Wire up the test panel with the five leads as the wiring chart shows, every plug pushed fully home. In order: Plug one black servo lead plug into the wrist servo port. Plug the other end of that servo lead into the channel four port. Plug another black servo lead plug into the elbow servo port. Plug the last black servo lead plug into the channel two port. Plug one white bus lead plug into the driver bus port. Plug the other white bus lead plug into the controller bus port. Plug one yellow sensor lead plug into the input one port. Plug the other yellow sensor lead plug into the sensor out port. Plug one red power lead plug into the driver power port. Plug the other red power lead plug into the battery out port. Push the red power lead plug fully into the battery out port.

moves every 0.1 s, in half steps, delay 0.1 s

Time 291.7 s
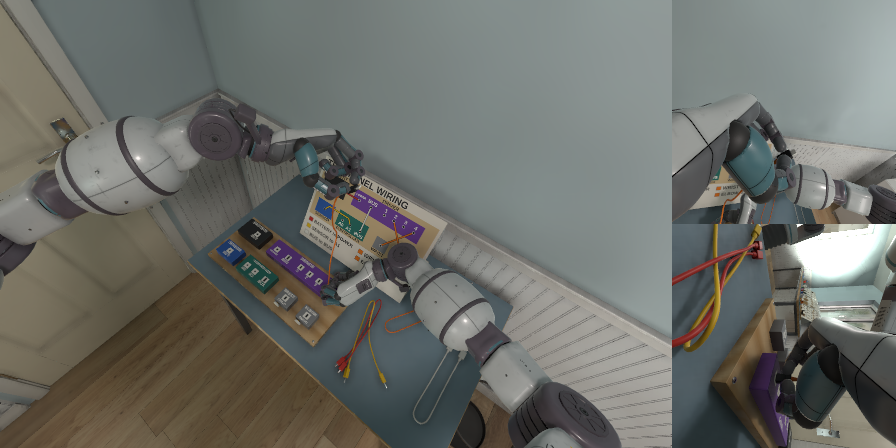C552 R500715353432559543440488421000t522543632i527571636m509556578e595648258 L511605351566553447438500422001t526458634i527430636m509444578e355612323

R498502499t500499500i500501500
hold
Rt500499500i500501500
Rt500499500i500501500
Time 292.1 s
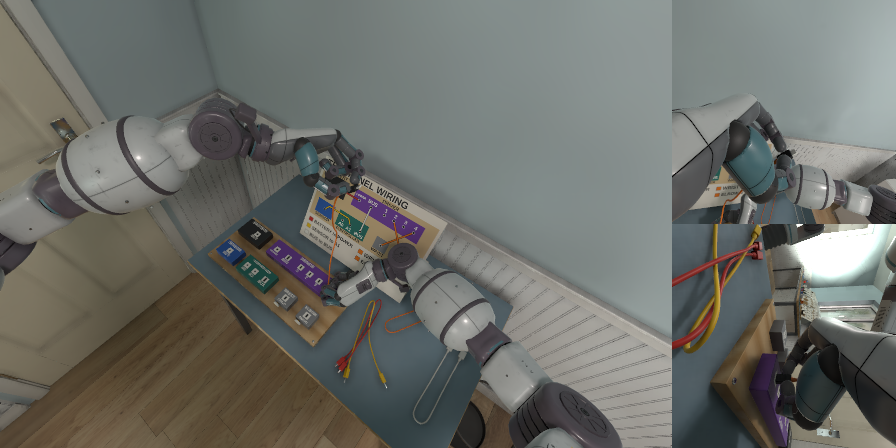C552 R500715353432559543440488421003t521541632i527572636m509556578e595648258 L511605351566553447438500422001t526458634i527430636m509444578e355611323

R498500499498500499500t500497500i499503500
Rt501493501i499508499m500499504
Rt503493501m500499507
Rt503496501m500500507
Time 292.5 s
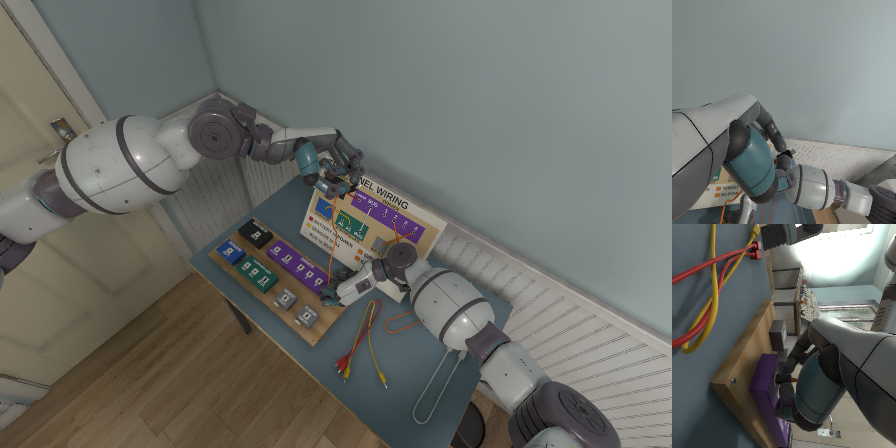C552 R500715353432560542440487421010t522536633i526578635m509555580e595648258 L511605351566553447438500422001t526458634i527430636m509444578e355611323

R502496501t502500500i500501500m500500508
R510476495t500503500m500500507e516484495
R521450486t500503500m500499506e532470485
R536430478e546460472
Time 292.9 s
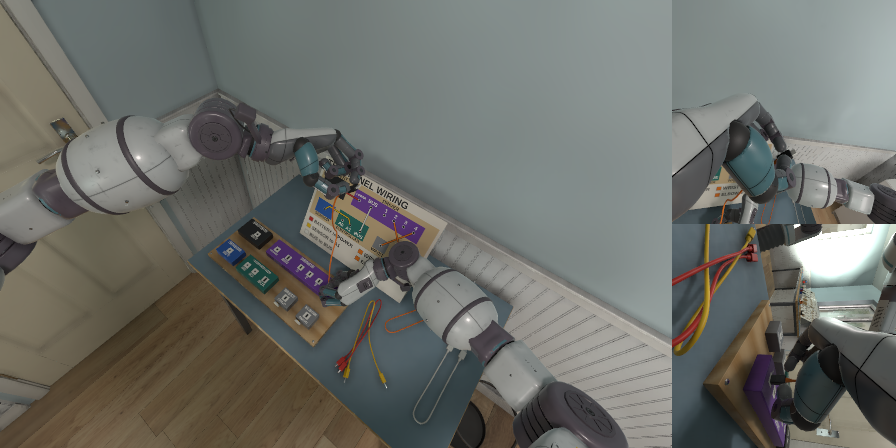C552 R501711352432560543440488421011t524535633i526580635m509554590e596646258 L511605351566553447438500422001t526458634i527430636m509444578e355611323

R546420472498504499500m500500502e554454462 L503504497
R555424471492514491500e558444453 L512520489499502502500
R561434471488522484500e560436447 L522536482501506503500
R569448473486526483500e557436444 L530554476503510503500
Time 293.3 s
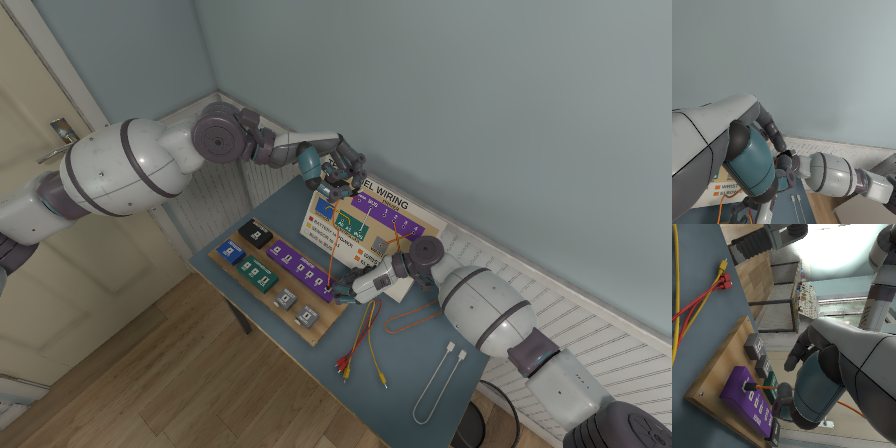C552 R512695346439565546433488427010t524537633i526580635m509554593e608636249 L513608349565553446437500423001t526458634i527430636m509444578e355612323

R577460474484528485500e551440444 L533564475503512503500
R583468475484528485500e544442445 L533566475503512503500
R585478476482528484500e537448447 L529566475505512504500
R587486477481528486500e530454451 L523572474505514504500
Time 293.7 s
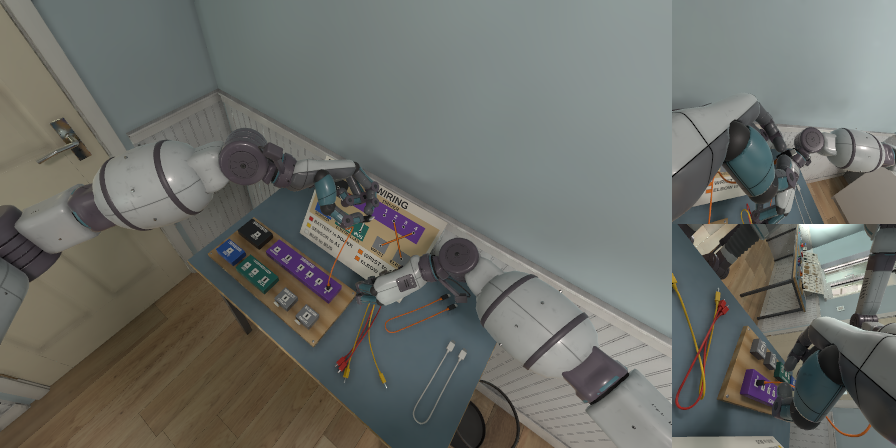C552 R530687341459577549417491445010t524537633i526580635m509554593e620622237 L519622344559556442430500429001t526458634i527430636m509444578e361618324

R589492477481528488500e525458453 L517572478505514504500
R591494482479530487500e522460456 L514572481505512504500t502488494i502510495
R583498482481528488500e518468464 L509572484505512504500t502486493i502512494
R552498489488516492500 L504546489t502487494i502511494
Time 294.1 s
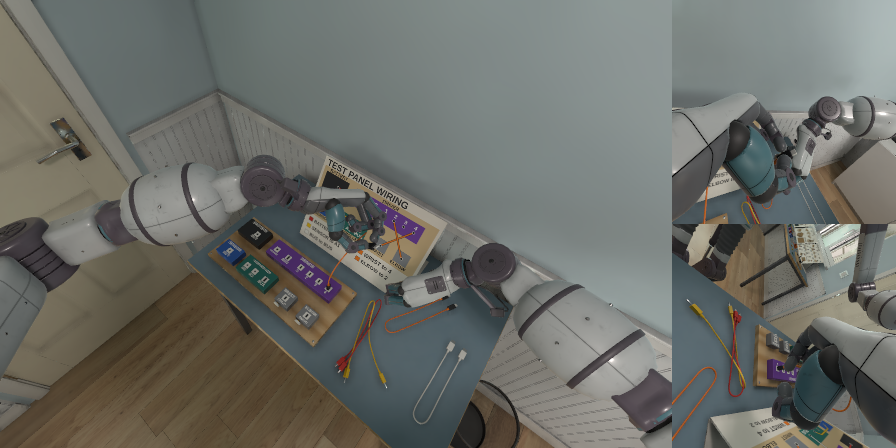C552 R551686336477587543406493466010t524537633i526580635m509554593e625612226 L523638339551560439423501436001t526458634i528430636m509444578e366625323

Lt502488494i501510494
Lt502487493i502512493
Lt502490495i501509495
R500502500
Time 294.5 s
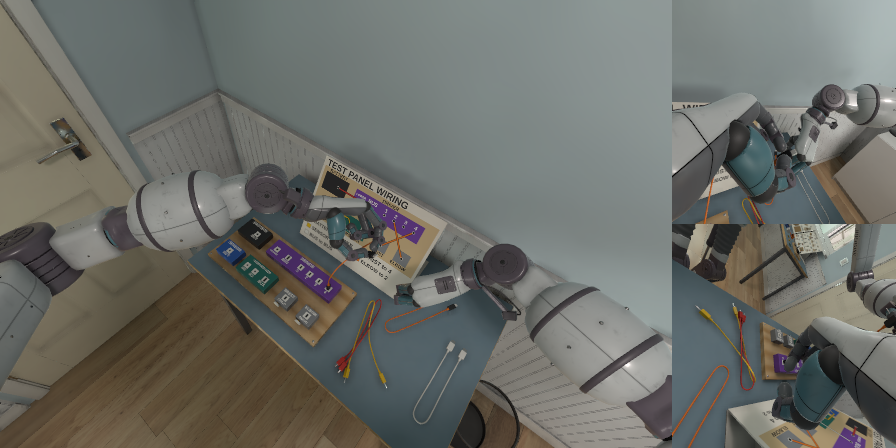C552 R555685335481589541405494470010t524537633i526580635m509554593e627610224 L523641338550561439422501438001t526458634i528430637m509444578e367628323

hold
hold
hold
R500500500
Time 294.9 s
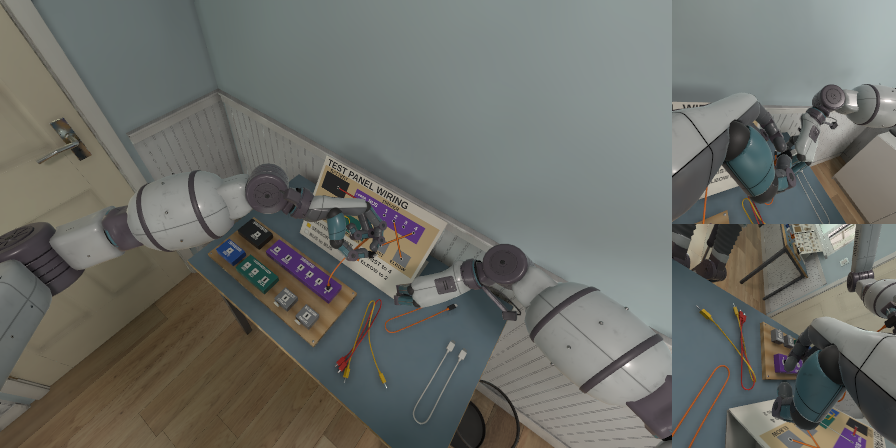C552 R555686335481589541405494470010t524537633i526580635m509554593e627610224 L523641338550561439422501437001t526458634i528430637m509444578e367628323

hold
hold
hold
R538494491490512497500 L497532495501506503500
R576484484481526494500 L495566488503512503500
